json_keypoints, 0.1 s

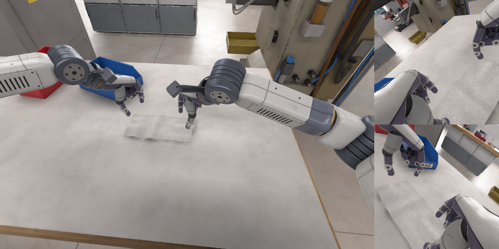R 531 47 82, -6 19 -98, 91 41 3, 35, tips 15 12 124, 15 81 125, 6 43 74, -10 41 66, -22 39 59. L 568 214 84, -5 -18 -98, -91 42 -3, 35, tips 15 -12 124, 15 -81 125, 7 -43 74, -10 -40 66, -21 -39 59. Base. Camera 129 6 485, 68 5 -73, 8 -100 0
{"right": {"points": [537.5, 24.0, 200.1, 505.6, 35.4, 81.7, 555.7, 57.8, 83.1], "thumb": [15.0, 12.5, 124.1], "index": [15.0, 81.4, 125.0], "middle": [6.2, 43.4, 74.4], "ring": [-9.6, 40.6, 66.2], "little": [-21.6, 39.3, 59.2]}, "left": {"points": [574.9, 236.0, 201.4, 543.6, 225.5, 82.8, 593.3, 202.6, 84.4], "thumb": [14.8, -12.5, 124.5], "index": [14.7, -81.3, 125.2], "middle": [6.6, -43.2, 73.7], "ring": [-9.9, -40.4, 65.8], "little": [-21.3, -38.7, 59.3]}, "base": [0.0, 0.0, 0.000]}

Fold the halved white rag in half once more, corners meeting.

{"right": {"points": [531.6, 32.3, 201.4, 501.1, 31.2, 82.2, 544.6, 64.8, 83.4], "thumb": [15.1, 12.2, 124.1], "index": [15.0, 81.6, 125.0], "middle": [6.3, 43.4, 74.5], "ring": [-9.6, 40.4, 65.6], "little": [-21.1, 39.4, 59.1]}, "left": {"points": [588.4, 225.2, 202.2, 558.8, 227.1, 82.8, 601.6, 192.7, 84.2], "thumb": [14.9, -12.2, 124.5], "index": [14.8, -81.5, 125.2], "middle": [6.6, -43.2, 73.8], "ring": [-9.9, -40.5, 65.8], "little": [-21.0, -38.7, 59.3]}, "base": [0.0, 0.1, 0.000]}
